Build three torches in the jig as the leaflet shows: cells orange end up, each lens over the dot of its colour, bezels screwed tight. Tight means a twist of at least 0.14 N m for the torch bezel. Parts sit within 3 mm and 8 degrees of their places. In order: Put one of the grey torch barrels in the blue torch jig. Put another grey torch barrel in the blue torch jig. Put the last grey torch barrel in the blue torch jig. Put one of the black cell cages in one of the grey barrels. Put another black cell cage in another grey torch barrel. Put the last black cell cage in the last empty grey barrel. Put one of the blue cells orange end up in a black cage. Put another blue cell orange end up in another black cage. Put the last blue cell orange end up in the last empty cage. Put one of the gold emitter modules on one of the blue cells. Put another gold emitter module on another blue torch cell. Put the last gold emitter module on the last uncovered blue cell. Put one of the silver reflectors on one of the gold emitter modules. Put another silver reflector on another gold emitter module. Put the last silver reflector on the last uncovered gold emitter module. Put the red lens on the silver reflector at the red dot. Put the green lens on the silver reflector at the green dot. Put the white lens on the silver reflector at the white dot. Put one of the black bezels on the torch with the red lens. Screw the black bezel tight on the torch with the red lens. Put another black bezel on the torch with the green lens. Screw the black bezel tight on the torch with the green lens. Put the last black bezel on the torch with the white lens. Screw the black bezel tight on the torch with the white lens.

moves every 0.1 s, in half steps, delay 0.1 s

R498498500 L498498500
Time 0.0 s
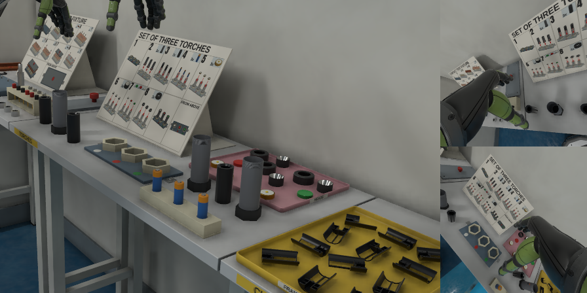C517 R455521521500600500547500588096t515488623i521606624m504606625r487607622l472604602e436493426 L390539602500600500454500411096t515512623i521394624m504394625r487393622l472396602e312513610

Rm500498500
Ri498500500m500481499r500489501l500498501
Ri496500500m500456485r500458494l502476507
Ri495500500m502445462r502437467l506446496
Rm502459456r503449447l507439468
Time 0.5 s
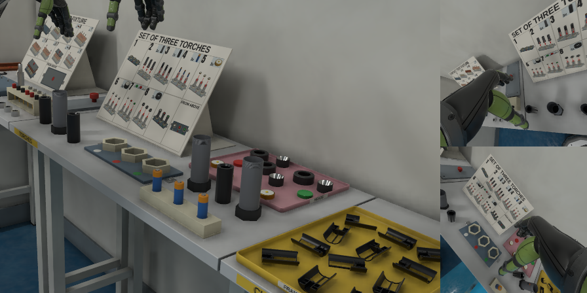C517 R455521521500600500547500588076t515488623i517605624m505553600r488551603l476563606e436493426 L390539602500600500454500411096t515512623i521394624m504394625r487393622l472396602e312513610

Ri498500500m502482469r502476456l505461455
Rr501496479l501489465
Rm500499493l500501483
Rt500501500i500499500r500501495
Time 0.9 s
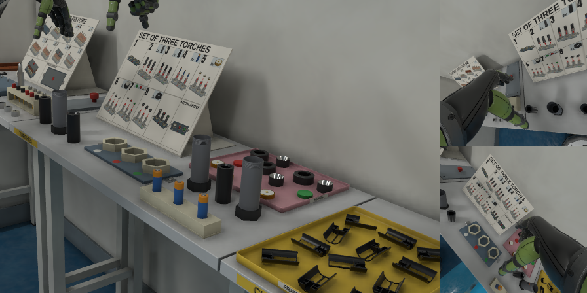C517 R455521521500600500547500588072t515488623i516605624m506544578r490539570l478539563e436493426 L390539602500600500454500411096t515512623i521394624m504394625r487393622l472396602e312513610

R500490498t500511501i500489501r500501496l501500497
R504482496t500514501i500488501
R518490491500504500500t500515501i500485501
R535510486500508500500t500513500i500486500
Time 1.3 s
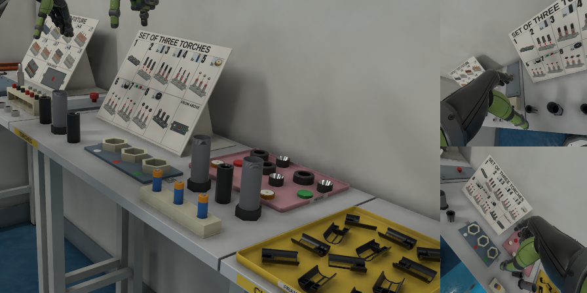C517 R457520520500600500548500588052t515501624i516592625m506543575r490540566l479539560e436493426 L390539602500600500454500411096t515512623i521394624m504394625r487393622l472396602e312513610

R551532479500516500500i500493500
R563550473500524500500t500513500i500488500m500500498r500500498l500500499
R569564470500530498500t500505500i500496500m500500499r500500499
R569568470500532498500t500510499i500489499
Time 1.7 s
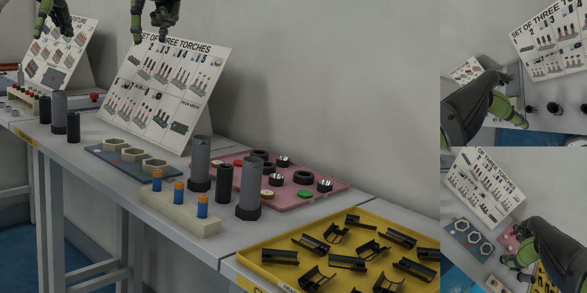C517 R471530514500600500562500578032t515514624i516579625m506543573r490540565l479539559e433493424 L391539601500600500454500411096t515512623i521394624m504394625r487393622l472396602e312513610

R567570471500534498500t502524495i502476495m500500497r500501498l500500498
R569572472500534498500t500498500i500502500m500500501r500500501l500500501
R567576473500534498500i499510501l500500501
R563580475500532500500
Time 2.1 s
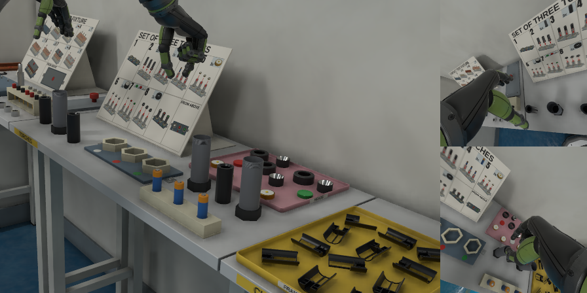C517 R486547508500600500580500560024t516520624i516574625m506543574r490540566l479539559e434492424 L390539602500600500454500411096t515512623i521394624m504394625r487393622l472396602e312513610

R551576477500528500500
R537572484500522498500
R522558491500514498500
R508542496
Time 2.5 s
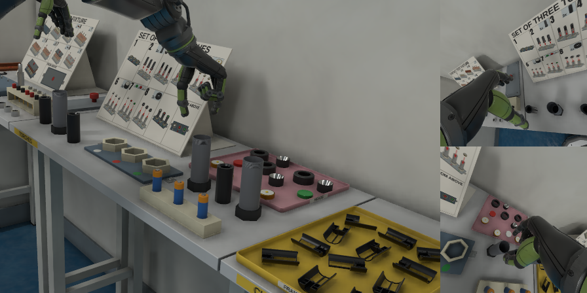C517 R496563504499600500589501546033t515513624i515580625m506543574r490540566l479539560e438494428 L391539602500600500454500411096t515512623i521394624m504394625r487393622l472396602e312513610

R500522498
L496498498
hold
R498498500
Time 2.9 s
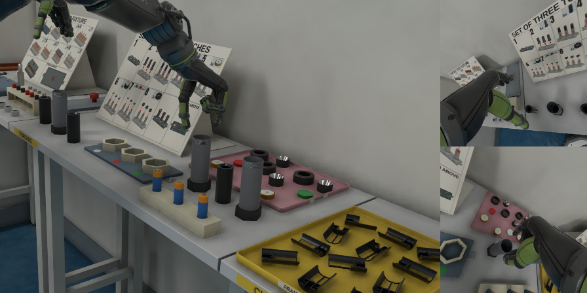C517 R496566504500600500589500546033t515513624i515580625m506543574r490540566l479539560e439495428 L390539601500600500454500411096t515512623i521394624m504394625r487393622l472396602e312513610

hold
R498500498500490500500
R498502498500476500500
R500502498500464498500
R500500498500452498500e496508492
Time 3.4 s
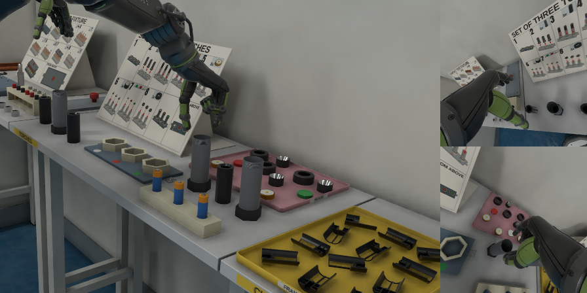C517 R496567504500600500582500557033t515513624i515580625m506543574r490540566l479539560e438494428 L390539601500600500454500411096t515512623i521394624m504394625r487393622l472396602e312513610

R498498498500448500500
R498498500502446500500
R500500500500446500500
R500500500500446498500
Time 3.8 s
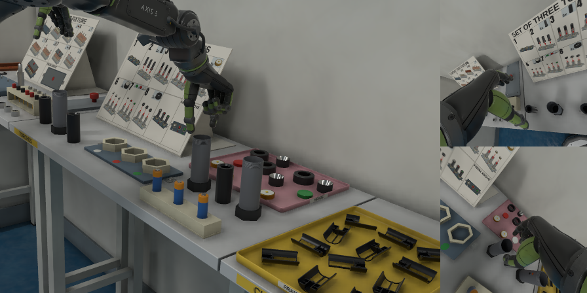C517 R496567503500600500554500584033t515513624i515580625m506543574r490540566l479539560e439500426 L390539601500600500454500411096t515512623i521394624m504394625r487393622l472396602e312513610

R498498500500446498500
R496498500500446500500
R496498500500446500500
R498498500500446500500
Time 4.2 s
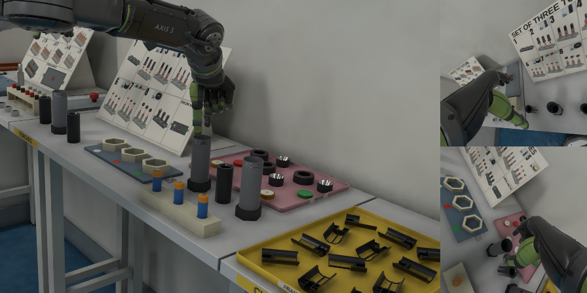C517 R496568503500600500516500599033t515513624i515580625m506543574r490540566l479539560e443508428 L390539601500600500454500411096t515512623i521394624m504394625r487393622l472396602e312513610

R500500500500446500500
R498500500500446498500
R498500500500446498500
R498500498500448500500
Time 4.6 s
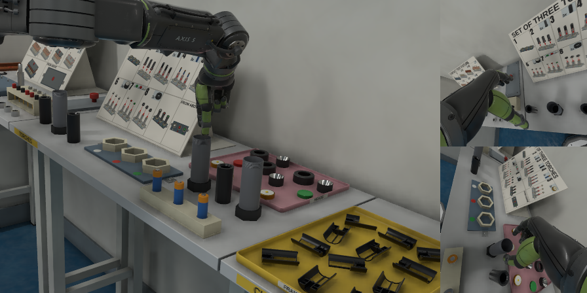C517 R496568503500600500475500597033t515513624i515580625m506543574r490540566l479539560e450513435 L390539601500600500454500411096t515512623i521394624m504394625r487393622l472396602e312513610

R498500498500462500500
R498498500500484500500
hold
hold
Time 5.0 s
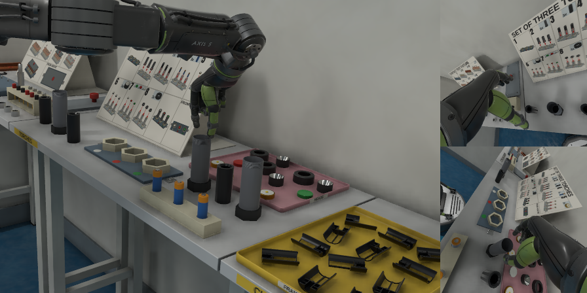C517 R497568503500600501454499589033t515513624i515580625m506543574r490540566l479539560e453515438 L390539602500600500454500411096t515512623i521394624m504394625r487393622l472396602e312513610

hold
hold
hold
R496496498
hold
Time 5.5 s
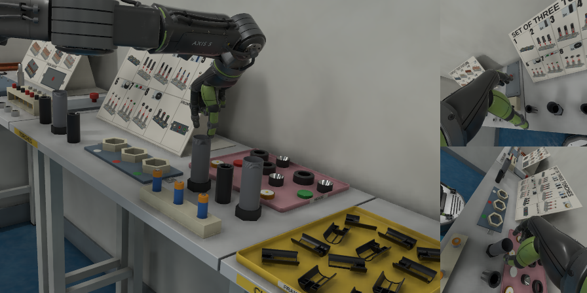C517 R496568503500600501454499589033t515513624i515580625m506543574r490540566l479539560e452515438 L390539602500600500454500411096t515512623i521394624m504394625r487393622l472396602e312513610

hold
R496496500500504500500
R496496500498524500500
R496496498498544500500
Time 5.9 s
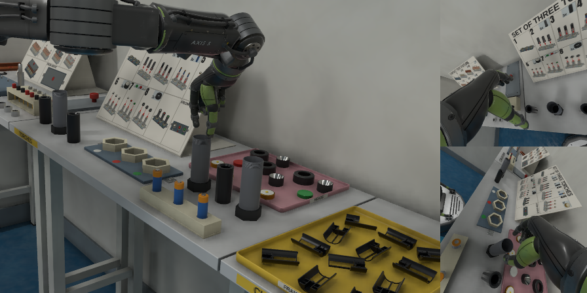C517 R496568503500600500466500594033t515513624i515580625m506543574r490540566l479539560e451514437 L390539602500600500454500411096t515512623i521394624m504394625r487393622l472396602e312513610

R496496496500554498500
R498496498502558498500
R498496500502558500500
R498498500500556500500
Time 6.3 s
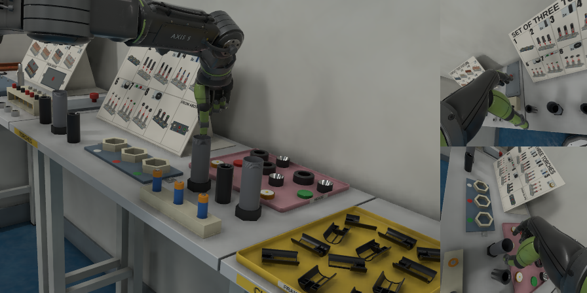C517 R496568503500600500504500600033t515513624i515580625m506543574r490540566l479539560e444509429 L390538601500600500454500411096t515512623i521394624m504394625r487393622l472396602e312513610

R496498500500554500500
R496496500502556500500
R496496500502556500500e482468491
R496496500500554500500
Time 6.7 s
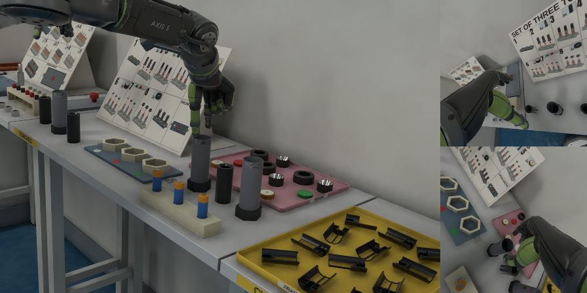C517 R496568503500600500544500590033t515513624i515580625m506543574r490540566l479539560e440502426 L390539601500600500454500411096t515512623i521394624m504394625r487393622l472396602e312513610

R498498500500556500500
R496498500500556500500
R496498500500556500500
R496498500500556500500e507494510
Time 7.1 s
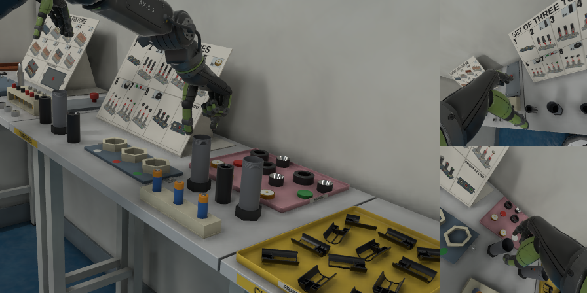C517 R496568503500600499580500559033t515513624i515580625m506543574r490540566l479539560e438492429 L390539601500600500454500411096t515512623i521394624m504394625r487393622l472396602e312513610

R498498500500556500500
R500496500502556500500
R498498500500556500500
R498498500500558500500
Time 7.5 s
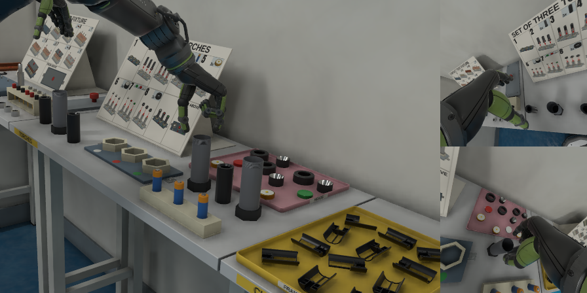C517 R496568503500600500597500526033t515513624i515580625m506543574r490540566l479539560e442495431 L390539601500600500454500411096t515512623i521394624m504394625r487393622l472396602e312513610

R498498500500562500500
R496498500500558500500
R496498500500536500500
hold
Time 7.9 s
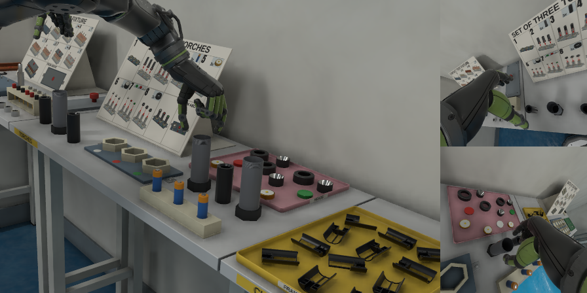C517 R496568503500600501599500487033t515513624i515580625m506543574r490540566l479539560e448500435 L390539602500600500454500411096t515512623i521394624m504394625r487393622l472396602e312513610

R498498498498502500500
hold
hold
R498508502
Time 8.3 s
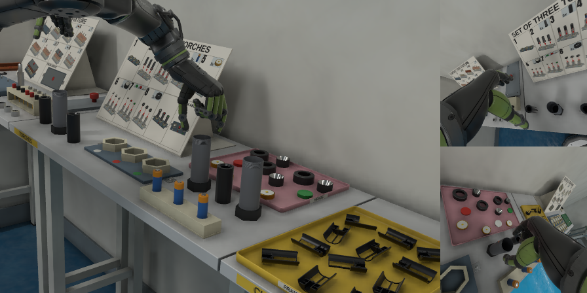C517 R496568503500600500599500486033t515513624i515580625m506543574r490540566l479539560e448501436 L390539601500600500454500411096t515512623i521394624m504394625r487393622l472396602e312513610

R498518502
R498528500
R498532500
R498526500
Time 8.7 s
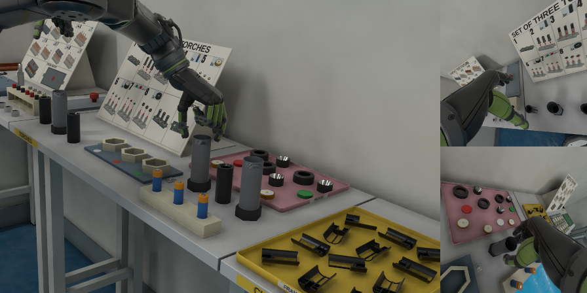C517 R496574504500600500599500487033t515513624i515580625m506543574r490540566l479539560e450502437 L390539602500600500454500411096t515512623i521394624m504394625r487393622l472396602e312513610

R496518500t500507500i500494500
R498510498t500502500i500498500
R498504498t500508499i500493499m500500499r500500499l500500499
Rt500504500i500495500m501500500r499500500l501500500
